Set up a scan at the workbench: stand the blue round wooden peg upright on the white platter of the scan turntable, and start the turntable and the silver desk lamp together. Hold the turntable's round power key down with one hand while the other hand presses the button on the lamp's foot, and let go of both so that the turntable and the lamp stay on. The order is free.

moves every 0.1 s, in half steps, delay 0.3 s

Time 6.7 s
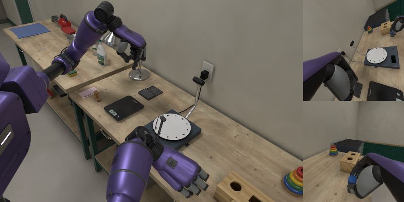C538 R554731407547584528567487427037t526551717i537614719m507613719r478610713l452613691e460670297 L477676552500600500400500505000t537423640i530416718m510424630r483430616l461432605e365688586

R497470501e500498504
hold
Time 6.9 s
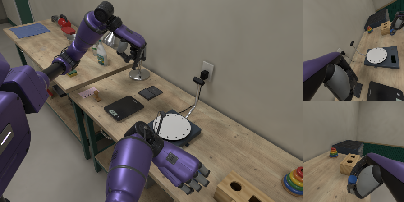C538 R554724407547584528567486427037t526551717i537614719m507613719r478610713l452613691e460666297 L477676552500600500400500505000t537423640i530416718m510424630r483430616l461432605e365688586

hold
hold
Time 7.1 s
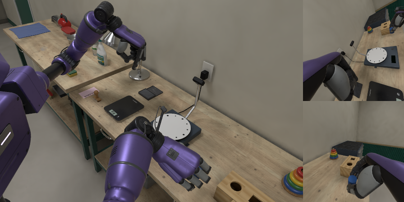C538 R554718407547584528567487427037t526551717i537614719m507613719r478610713l452613691e460663297 L477676552500600500400500505000t537423640i530416718m510424630r483430616l461432605e365688586

R494496517501494498500
R489492536500488500500
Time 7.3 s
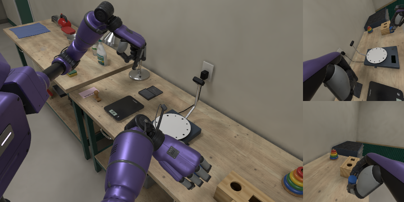C538 R554717407547584528567487427037t526551717i537614719m507613719r478610713l452613691e460662297 L477676552500600500400500505000t537423640i530416718m510424630r483430616l461432605e365688587

R483488556500480500500e499504513
R479486572501474498500e498500518
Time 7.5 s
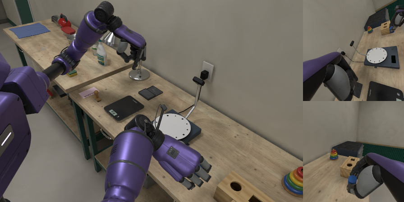C538 R554717407547584528567487427037t526551717i537614719m507613719r478610713l452613691e460662297 L477676552500600500400500505000t537423640i530416718m510424630r483430616l461432605e365688587

R477486587501468498500
R475484598501462498500
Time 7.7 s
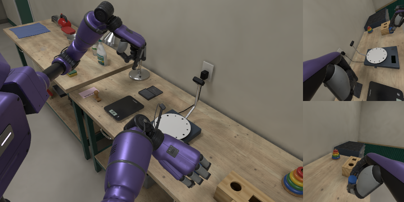C538 R553717409546584530569487429037t526551717i537614719m507613719r478610713l452613691e460663297 L477676552500600500400500505000t537423640i530416718m510424630r483430616l461432605e365688587

R471486603503460499500e499512523
R470486605504460498500e499512528
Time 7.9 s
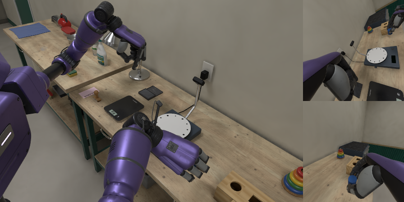C538 R551715418542584534577487437037t526551717i537614719m507613719r478610713l452613691e460661299 L477676552500600500400500505000t537423640i530416718m510424630r483430616l461432605e365688586

R470486605504460498500e498518529
R471488603505462496500e497522527
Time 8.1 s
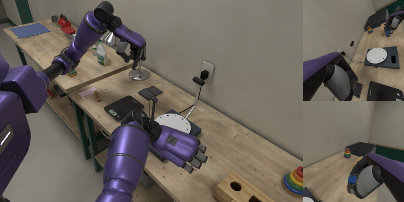C538 R549714429537584538584487448037t526551717i537614719m507613719r478610713l452613691e460661301 L477676552500600500400500505000t537423640i530416718m510424630r483430616l461432605e365689586

R474492600505464496500e496524536
R475496598505464496500e494528534
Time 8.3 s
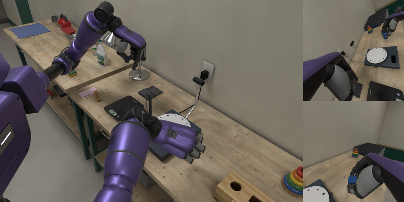C538 R547713437532585542590487457037t526551717i537614719m507613719r478610713l452613691e459660305 L477676552500600500400500505000t537423640i530416718m510424630r483430616l461432605e365689586

R475492594507466497500e493526536
R476496585507470497500e492530535
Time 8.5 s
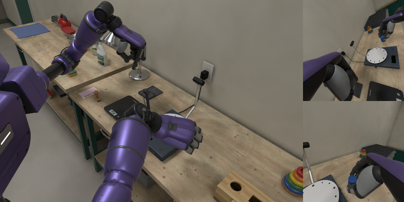C538 R543712452524585547596487474037t526551717i537614719m507613719r478610713l452613691e459660308 L477676552500600500400500505000t537423640i530416718m510424630r483430616l461432605e365688586

R480498578508472495500e492530538
R483500570506476494500
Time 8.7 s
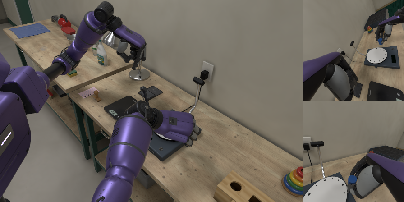C538 R540712463517585549598488488037t526551717i537614719m507613719r478609713l452613691e458661313 L477676552500600500400500505000t537423640i530416718m510424630r483430616l461432605e365688586

R486500555506478494500
R487504542508480495500
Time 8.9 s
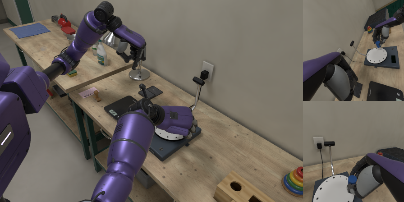C538 R537712472510585551599489500037t526551717i537614719m507613719r478609713l452613691e457662318 L477676552500600500400500505000t537423640i530416718m510424630r483430616l461432605e365688586

R492512531507488497500
R491522528504494498500
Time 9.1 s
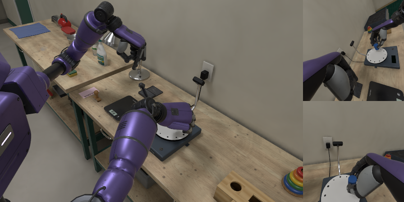C538 R536713480504585552599488511037t526551717i537614719m507613719r478609713l452613691e456663322 L477676552500600500400500505000t537423640i530416718m510424630r483430616l461432605e365689586

R489528524
R492530516e492528516
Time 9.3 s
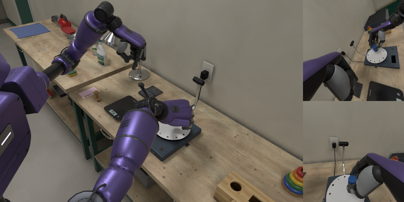C538 R534713485500585553597488519037t526551717i537614719m507613719r478609713l452613691e455665325 L477676552500600500400500505000t537423640i530416718m510424630r483430616l461432605e365688587

R494528506504502498500
R496526502
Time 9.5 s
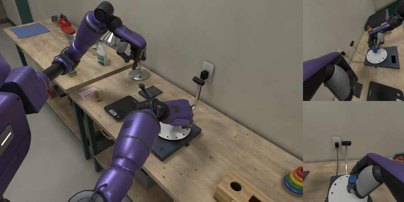C538 R534716488498585553597488522037t526551717i537614719m507613719r478609713l452613691e454667327 L477676551500600500400500505000t537423640i530416718m510424630r483430616l461432605e365689586

R496520502
R494514501t502507499i500495499m500498500
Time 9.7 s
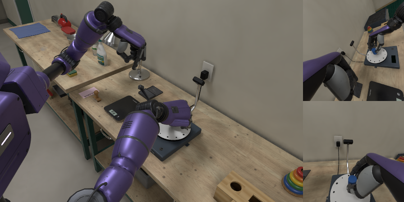C538 R533719490499584554597487522037t526551717i537614719m507613719r478609713l452613691e454668329 L477676552500600500400500505000t537423640i530416718m510424630r483430616l461432605e365688587

R496506500t501502500i500498500m500499500
R497504498t500499500i500501500m500501500r500501500l500501500
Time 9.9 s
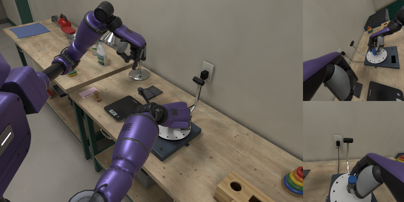C538 R533721491499584554597487522037t526551717i537614719m507613719r478609713l452613691e454670328 L477676552500600500400500505000t537423640i530416718m510424630r483430616l461432605e365688587

Rt499498500i500502500m500502500r500503500l500503500
Rt499497500i500503500m500504500r500504500l500504500
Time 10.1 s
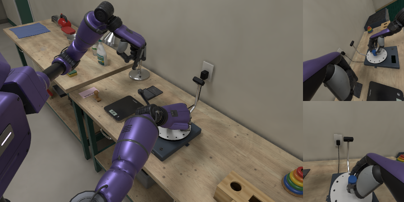C538 R533724491499584555597487522037t526551717i537614719m507613719r478609713l452613691e454672329 L477676552500600500400500505000t537423640i530416718m510424630r483430616l461432605e365688587

Rt499496500i500504500m500505500r500505500l500505500
Rt500494500i500505500m500506500r500511500l500511500
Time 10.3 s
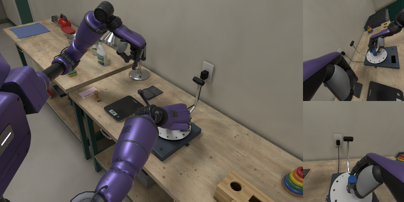C538 R533724491499584555597487522038t527550717i537615719m507613719r478610713l452613691e454672329 L477676552500600500400500505000t537423640i530416718m510424630r483430616l461432605e365688587

hold
hold
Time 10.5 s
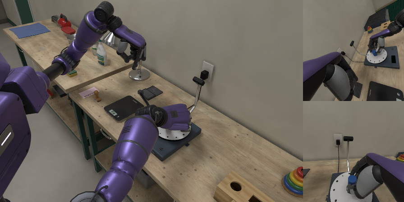C538 R533725491499584555597487522042t526548717i537617719m507616719r478612713l452616691e454672329 L477676552500600500400500505000t537423640i530416718m510424630r483430616l461432605e365688587

Rt500497500i500502500m500503500r500503500l500503500 L500500500501494498500
L503502502504486498500
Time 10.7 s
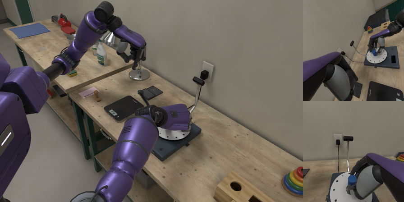C538 R533725491499584555597487522049t526545717i537620719m507619719r478617713l452621691e454672329 L477676552500600500400500505000t537423640i530416718m510424630r483430616l461432605e365688587

L506506506507480497500
R496494500t500496500i500504500m500504500r500503500l500504500 L507508507508476495500
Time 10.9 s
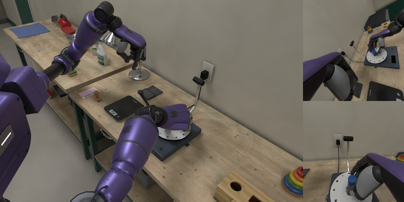C538 R533725491499584555597487522053t526543717i537622719m507621719r478623713l452626691e454672329 L477676552500600500400500505000t537423640i530416718m510424630r483430616l461432605e365688587

R497484498t500493500i500507500m500506500r500506500l500507500 L509512508509470494500
R496472500 L513512509512466493500
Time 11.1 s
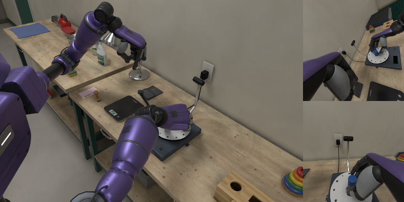C538 R533725491499584555597487522056t526541717i537623719m507623719r478625713l452628691e454672329 L478676552501600501400501499000t537423640i530416718m510424630r483430616l461432605e364688587

R497456498 L512512510513466494500
R495444497e495478511 L512512510513466494500
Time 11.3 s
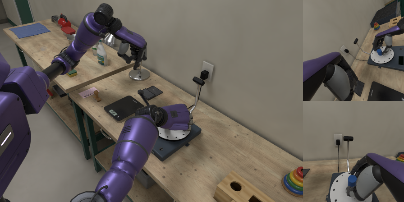C538 R533724491499584555597487522059t526539717i537625719m507625719r478626713l452629691e454672329 L479677553502600503400502490000t537423640i530416718m510424630r483430616l461432605e364688587

R494430494e496460509 L510514514512464493500
R489426488498500499500e498440499 L511516517512464493500
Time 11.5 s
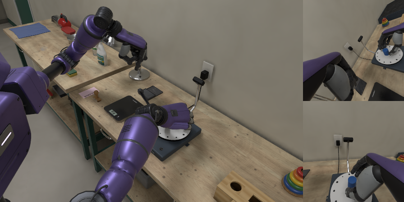C538 R533722491499584555597487522069t526534717i537630720m507629719r478630713l452634691e454671328 L481679555503600507403505477000t537423640i530416718m510424630r483430616l461432605e364687587

R481444466492496490500e505446470 L511516517512464493500
R472472444487492480500e514464445 L511516517512466493500
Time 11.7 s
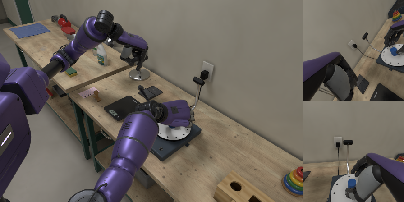C538 R533718491499583555597487522070t526534717i537630720m507630719r478631713l452635691e454668328 L482680556503599511406507468000t537423640i530416718m510424630r483430616l461432605e363682588

R463500421483490475500e521500423 L510512518512466493500
R456520410480488475500e522516412 L509514520512466493500
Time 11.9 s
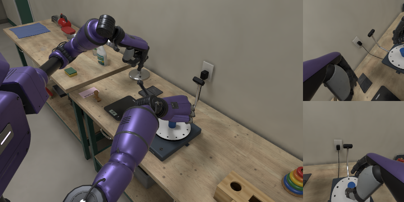C538 R532709490500584555597486521070t526534717i537630720m507630719r478631713l452635691e454660327 L484682558503599516413511452000t537423640i530416718m510424630r483430616l461432605e361675588

R454532406479486477500e518508414 L509514520512464493500
R457536408475486479500 L507516522512464493500
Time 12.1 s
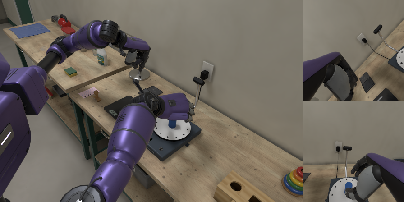C538 R530705484506586552595479524070t526534717i537630720m507630719r478631713l452635691e456654320 L486684560503598521421515441000t537423640i530416718m510424630r483430616l461432605e360664589

R462534416476488482500e509514432 L509516523513466492500
R464534427477490488500 L508518524512466493500
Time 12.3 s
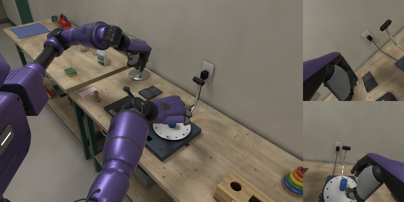C538 R526706474515587547591469527070t526534717i537630720m507630719r478631713l452635691e458654310 L487686563501597525430519431000t537423640i530416718m510424630r483430616l461432605e359649587

R472528444479490491500 L508520529512464493500
R481518459484492495500 L509520530510464495500e590414442
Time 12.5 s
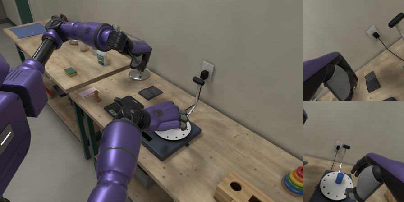C538 R523709464523587543586461532070t526534717i537631720m507630719r478631713l452635691e459654300 L488688565499596529441523423000t537423640i530416718m510424630r483430616l461432605e362635584

R488510478488496500500 L507524538510466495500e591408430
L505528544510466495500e593404419
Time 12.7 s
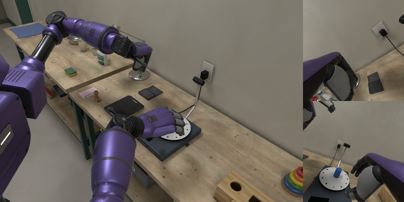C538 R519712456529588538582457537070t526534717i537630720m507630719r478631713l452635691e460656293 L489690568498594533452528417000t537423640i530416718m510424630r483430616l461432605e367625580

L502532556512466493500e598418416
R498500499 L501536565512464493500e599452428
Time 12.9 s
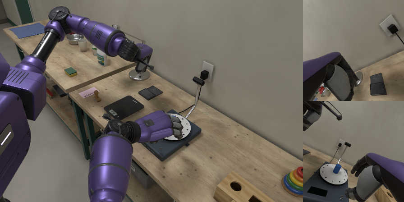C538 R517714451532588535579455541070t526534717i537630720m507630719r478631713l452635691e460656289 L491693571495593536465532412000t537423640i530416718m510424630r483430616l461432605e374618575

L497542574510464495500e595494452
L492546583510464495500
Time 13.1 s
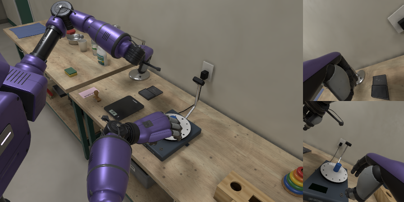C538 R517714450532589534579455542070t526534717i537630720m507630719r478631713l452635691e460655288 L491696576492592539478536409000t537423640i530416718m510424630r483430616l461432605e380608569

L486550591512466493500
L483552596512466493500
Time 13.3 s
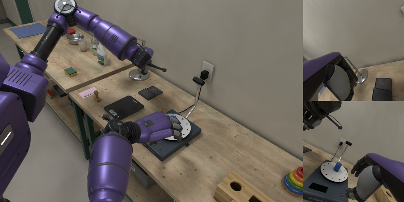C538 R517714450531589533579457543070t526534717i537630720m507630719r478631713l452635691e460654289 L492700583488591541491540409000t537423640i530416718m510424630r483430616l461432605e387603562

L480552597513466494500
L481550595513466494500
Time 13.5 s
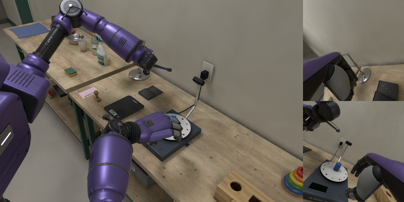C538 R517714450531589533579457543070t526534717i537630720m507630719r478631713l452635691e460654289 L491704589485590542502542409000t537423640i530416718m510424630r483430616l461432605e394604560

L484542580513468494500e593538460
L486532562512470493500e591530452
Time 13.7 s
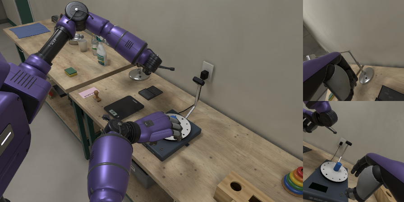C538 R517714450531589533579457543070t526534717i537630720m507630719r478631713l452635691e460654289 L490710599481589542515545412000t537423640i530416718m510424630r483430616l461432605e400609560

L485526552509482494500e567534470
L481530555505494496500
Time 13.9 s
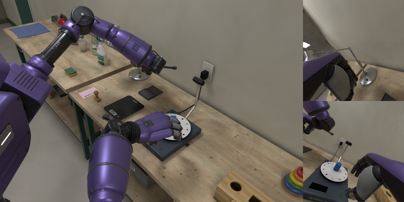C538 R517714450531589533579457543070t526534717i537630720m507630719r478631713l452635691e460654289 L488717612475587543531549418000t537423640i530416718m510424630r483430616l461432605e406614560

L477534557
L478532548
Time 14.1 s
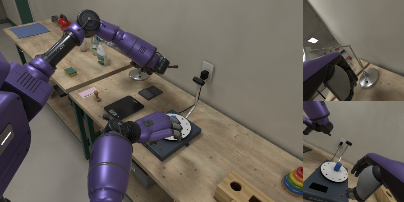C538 R517715450531589533579457543070t526534717i537630720m507630719r478631713l452635691e460654289 L486721619471586542542551425000t537423640i530416718m510424630r483430616l461432605e413616556

L484522532
L489512521
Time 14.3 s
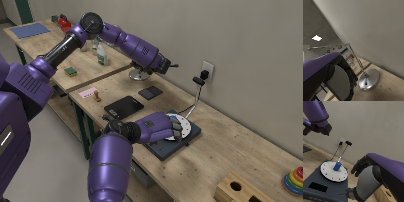C538 R517714449531589533579457543070t526534717i537630720m507630719r478631713l452635691e460654289 L485724625470585543545552428000t537423640i530416718m510424630r483430616l461432605e415619556

L490506512
L492500505
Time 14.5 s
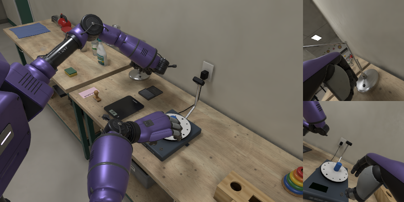C538 R517715450531589532579457543070t526534717i537630720m507630719r478631713l452635691e460654289 L483728630470586542545552427000t537423640i530416718m510424630r483430616l461432605e414622558

hold
hold
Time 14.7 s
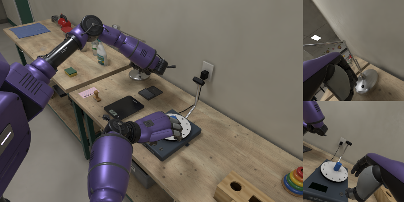C538 R517715450531589532579457543070t526534717i537630720m507630719r478631713l452635691e460654289 L483730633471585543545552427000t537423640i530416718m510424630r483430616l461432605e413623559

hold
hold
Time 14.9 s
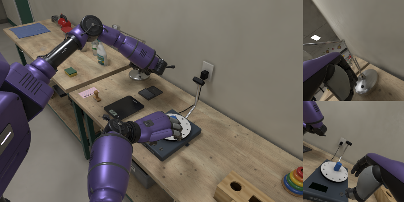C538 R517715450531590532579457543070t526534717i537630720m507630719r478631713l452635691e460654289 L482731633471585543545552427000t537423640i530416718m510424630r483430616l461432605e413623560

L494496501
L493494500
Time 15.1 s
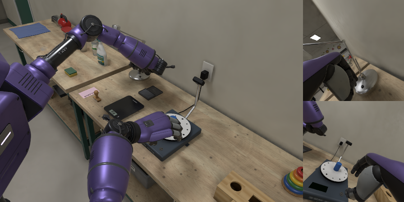C538 R517715450531589532579457543070t526534717i537630720m507630719r478631713l452635691e460654289 L482731633472585543545552427000t537423640i530416718m510424630r483430616l461432605e413623560

hold
L494496501
hold
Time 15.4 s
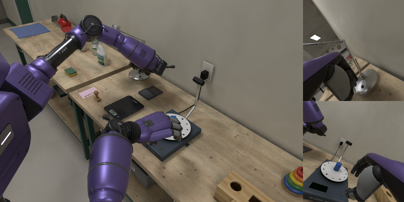C538 R517715450531590532579457543070t526534717i537630720m507630719r478631713l452635691e460654289 L482731633471585543544552427000t537423640i530416718m510424630r483430616l461432605e413623560

hold
Rt504502501i500503500m500501500
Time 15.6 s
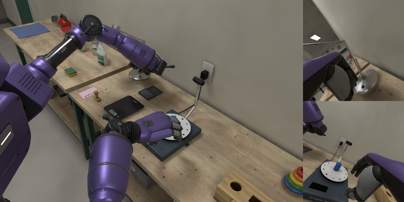C538 R517715450531589532579457543070t526534717i537630720m507630719r478631713l452635691e460654289 L482730633472585543545552427000t537423640i530416718m510424630r483430616l461432605e412623560

Rt539518500i501521501m500516504r500505501
Rt579556481i504570487m500551506r498527503l496512498
Rt584590451i507597465m500605482r494579489l489536491
